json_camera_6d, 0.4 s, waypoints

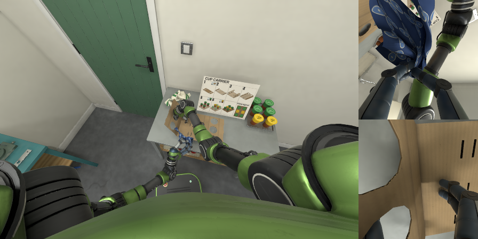R 8 5 1019, 10 50 86, 97 15 -21, 85, tips 0 -53 145, 12 50 147, -12 49 146. L 54 138 762, 71 -69 12, -58 -68 -45, 0, tips 0 -5 142, 12 -13 151, -12 -25 145. Base. Head -6 60. Camera 1685, 0 -50 -86
{"right": {"position": [0.008, 0.005, 1.019], "rotation": [0.236, -0.850, 0.471, 0.966, 0.154, -0.206], "gripper": 0.085, "thumb": [0.000, -0.053, 0.145], "index": [0.012, 0.050, 0.147], "middle": [-0.012, 0.049, 0.146]}, "left": {"position": [0.054, 0.138, 0.762], "rotation": [-0.394, -0.245, 0.886, -0.583, -0.678, -0.448], "gripper": 0.000, "thumb": [0.000, -0.005, 0.142], "index": [0.012, -0.013, 0.151], "middle": [-0.012, -0.025, 0.145]}, "base": [0.000, 0.000, 0.000], "head": [-0.104, 1.046]}

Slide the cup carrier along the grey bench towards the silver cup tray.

{"right": {"position": [0.006, 0.016, 1.034], "rotation": [0.239, -0.840, 0.487, 0.969, 0.175, -0.174], "gripper": 0.070, "thumb": [0.000, -0.046, 0.147], "index": [0.012, 0.050, 0.147], "middle": [-0.012, 0.043, 0.152]}, "left": {"position": [0.058, 0.141, 0.754], "rotation": [-0.391, -0.255, 0.884, -0.579, -0.679, -0.452], "gripper": 0.000, "thumb": [0.000, -0.024, 0.129], "index": [0.012, 0.022, 0.133], "middle": [-0.012, -0.024, 0.145]}, "base": [0.000, 0.000, 0.000], "head": [-0.106, 1.044]}
